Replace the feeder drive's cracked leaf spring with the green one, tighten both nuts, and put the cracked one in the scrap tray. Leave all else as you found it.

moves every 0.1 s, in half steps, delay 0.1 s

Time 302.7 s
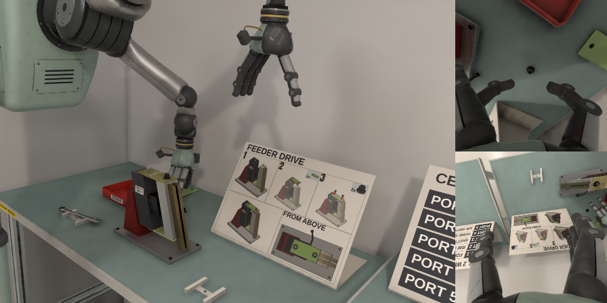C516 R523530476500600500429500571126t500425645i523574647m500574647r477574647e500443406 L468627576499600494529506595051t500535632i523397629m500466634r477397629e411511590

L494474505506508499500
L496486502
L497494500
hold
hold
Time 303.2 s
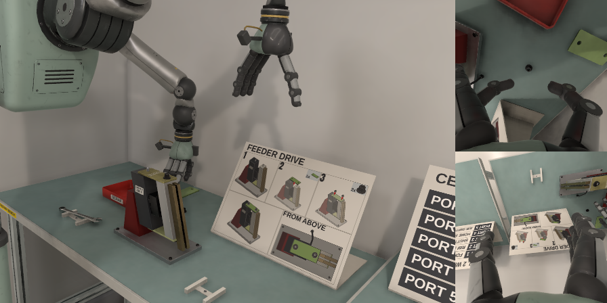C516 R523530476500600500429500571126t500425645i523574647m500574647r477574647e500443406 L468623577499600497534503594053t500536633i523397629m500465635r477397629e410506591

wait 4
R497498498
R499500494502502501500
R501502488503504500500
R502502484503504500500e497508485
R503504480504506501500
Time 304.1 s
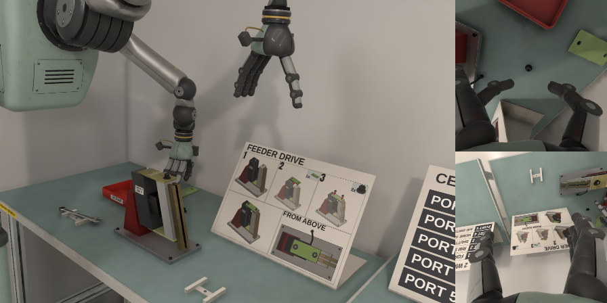C516 R523531474499600501431499572126t500425645i523574647m500574647r477574647e500445404 L468623577499600497534503594053t500536633i523397629m500465635r477397629e410506591

R503506477506506502500e496514476
R503510477506506502500
R501514476506506502500e496524469
R500518474508508503500e494530465
R498520476509508505500
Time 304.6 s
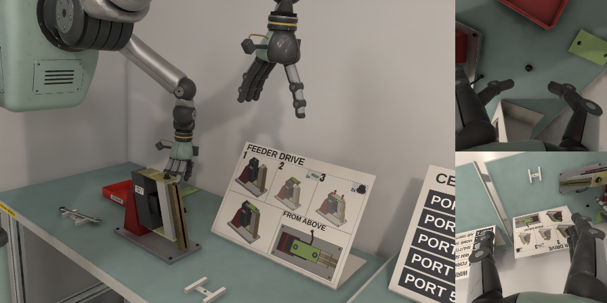C516 R525534468497600507435492576126t500425645i523574647m500574647r477574647e498450396 L468623577499600497534503594053t500536633i523397629m500465635r477397629e410506591

R495524481511506506500e498540463
R491532483512504507500
R486534489512502507500e501552466
R482538497512502507500
R476540504514500508500
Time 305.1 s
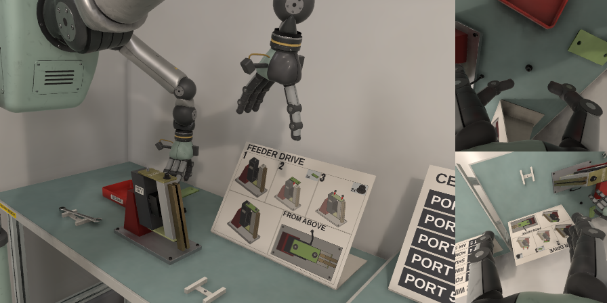C516 R523542464491598519439480577126t500425645i523574647m500574647r477574647e498463385 L468622577499600497534503594053t500536633i523397629m500465635r477397629e410506592

R471542515513496510500e512566484
R466542524513492510500e519574492
R461544533513490510500e523578500
R457540542514488508500e525576507
R451540550514484508500
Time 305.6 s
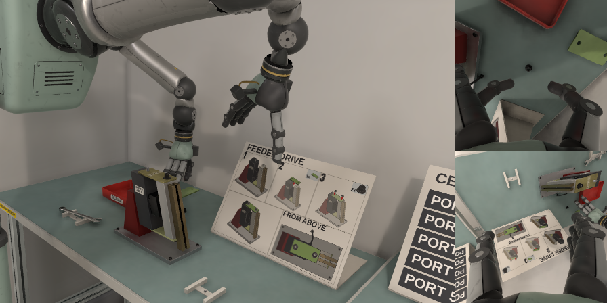C516 R515554471481593530438465570126t500425645i523574647m500574647r477574647e500481381 L468623577499600497534503594053t500536633i523397629m500465635r477397629e410506592

R447534558512480507500
R442532561511476506500
R440524565512474504500e537562547
R438520563510472503500e537544554
R438516563508470499500e539534561
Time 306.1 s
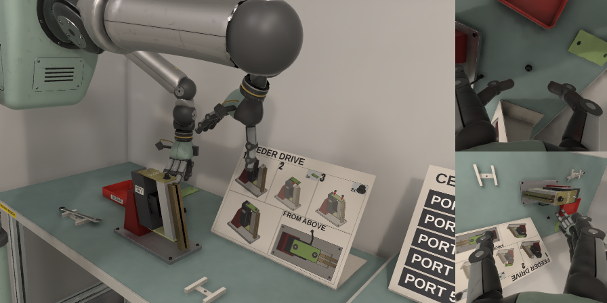C516 R501563487468588535427454551126t500425645i523574647m500574647r477574647e509499389 L468622577499600497534503594053t500536633i523397629m500465635r477397629e410505591

R437514558506470495500e540530566
R438508553505468494500e538516572
R440506545503466492500e537504577
R446508537501468488500e532496576
R452508529500468487500e530488576
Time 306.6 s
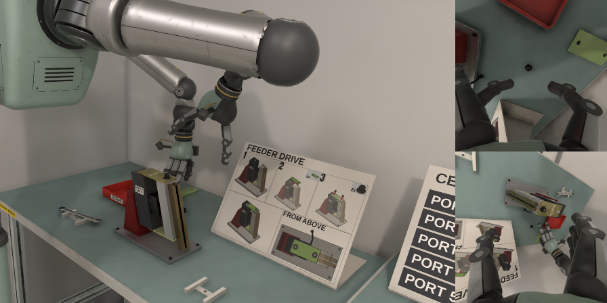C516 R485567501463589528413456525126t500425645i523574647m500574647r477574647e519505407 L468623577499600497534503594053t500536633i523397629m500465635r477397629e410505591

R459506524498468486500e527478576
R467508517498470483500e522472573
R474506510496470482500e519466570
R481506505495474481500e513460565
R487506500493476479500e508458562
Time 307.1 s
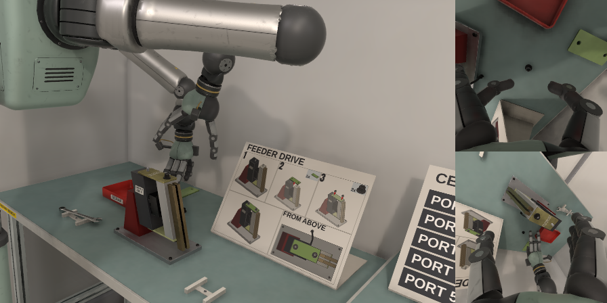C516 R476569506470594516405470499126t500425645i523574647m500574647r477574647e525498426 L468623577499600497534503594053t500536633i523397629m500465635r477397629e410505591

R494504498493478479500e504456556 Le503498500
R502502494493480482500e502456550
R506500492493482482500e500454546 Le504498495
R507504491493484482500e498458542
R509504492495486484500e496466535
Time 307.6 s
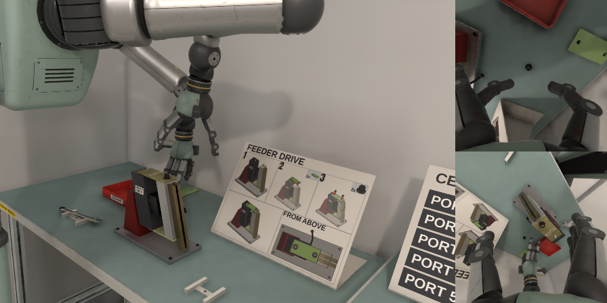C516 R477571504486599506403487481126t500425645i523574647m500574647r477574647e526486439 L468623577499600497534503594053t500536633i523397629m500465635r477397629e410505591

R512498494495488484500e494466528
R512498491495490486500e493470525
R509498492496492489500
R506496495496494492500e495480516
R504500495496496495500
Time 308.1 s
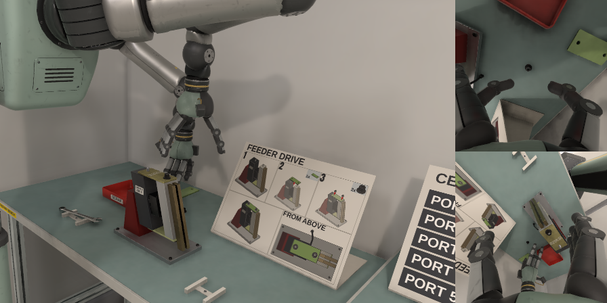C516 R481571503498600501404498472126t500425645i523574647m500574647r477574647e525478446 L468622577499600497534503594053t500536633i523397629m500465635r477397629e410505591

R504496498
hold
hold
R496500499
hold
hold
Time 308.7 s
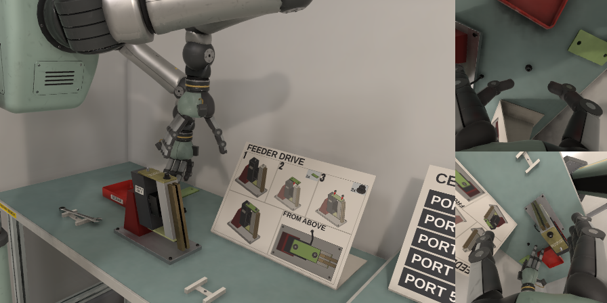C516 R482571502499600500404499471126t500425645i523574647m500574647r477574647e524476447 L468623577499600497534503594053t500536633i523397629m500465635r477397629e410506592

hold
R496498499
R496496499
R496496499
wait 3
Ri500504498r500504498
Ri500513494r500513494
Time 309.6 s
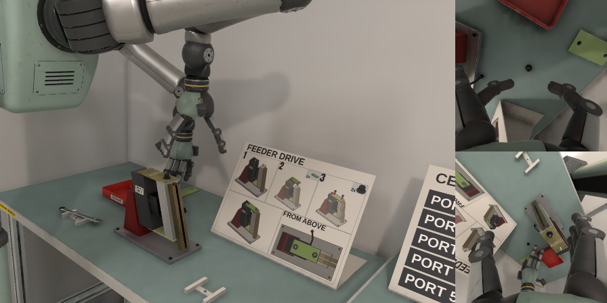C516 R482571502499600500404499471126t500425645i523574647m500574647r477574647e524476447 L468623577499600497534503594053t500536633i523397629m500465635r477397629e410506592

Ri500518490r500518490
Ri500524485r500524485
Ri500516489r500516489
Ri500512491r500512491
hold
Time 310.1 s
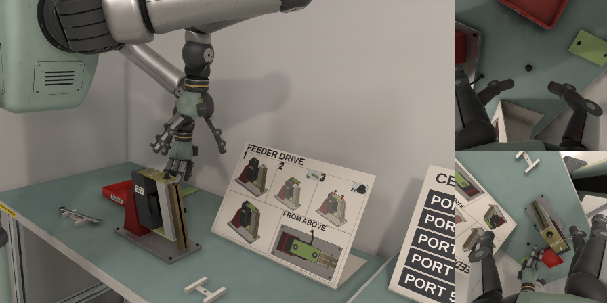C516 R482571502499600500404499471126t500424645i523598632m500574647r477598632e524476447 L468623577499600497534503594053t500536633i523397629m500465635r477397629e410506592

hold
R494500501t500502500m500499500e497488510 L494492501
R493500502t500505500m500495500 L493484502500502500500
R489502504t500508500m500492500e495486519 L491468505501504498500
R484506508t500510500m500490500 L489456504501506498500
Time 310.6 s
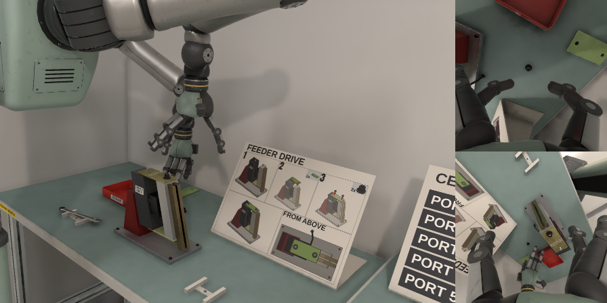C516 R481571502499600500404499471125t500428645i523602629m500570647r477602629e524474448 L467620578499600497535503594053t500536633i523397629m500465635r477397629e409504592

R480506512501502498500t500511500m500490500e492492529 L487442507501508498500
R477508513t500509500m500489500 L479438507501508498500
R477506513t500507500m500489500 L475434503501508498500
R476508514t500506499m500489499 L470432499502510501500
R477510513498502499500t500506499m500489499 L470438497502510501500e477452510
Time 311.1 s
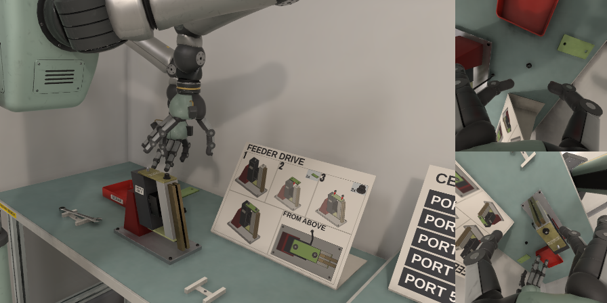C516 R476573506500600500404500472096t500440646i523602629m500554647r477602629e522473456 L463604579501600499542501591053t500536633i523397629m500465635r477397629e403494597

R480512512t500507500m500489497 L471444495503510500500
R480512512t500508500m500489493 L469450494501510498500
R480512512503502500500t500508500m500489489 L470454497500510500500
R481512511t500509499m500489487 L465462493500510500500
R481512508500502500500t500509495m500490490 L462464491500508500500
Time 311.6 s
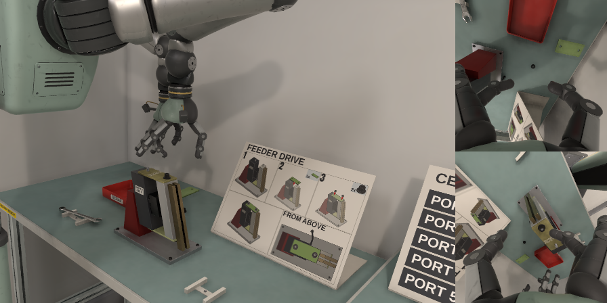C516 R471577510500600500404500473069t500450645i523602629m500536638r477602629e520475464 L455591578501600500550499586053t500536633i523397629m500465635r477397629e395482601

R481514508t500509492m500490495 L457464487500508500500
R483516509t500509489m500490498 L455466483500508500500
R484518508t500509487m500495499 L452468478500508503500
R484518508500502500500t500510490m500495500e494508528 L448470475500510503500e472476506
R487518507t500509494m500496500 L447474474500510500500
